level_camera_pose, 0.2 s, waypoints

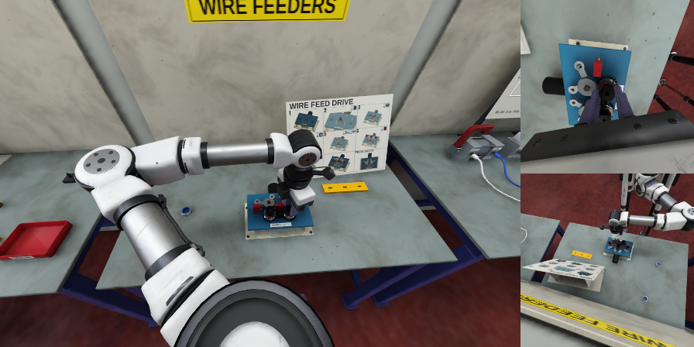R 91 492 326, 0 100 0, 39 0 -92, 26. Base. Head -4 47. Camera 599, 0 73 69, 100 0 0
R523623331500600500539500408026 B500500500 E500500

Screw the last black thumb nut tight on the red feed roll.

R523623331500600500506500400017
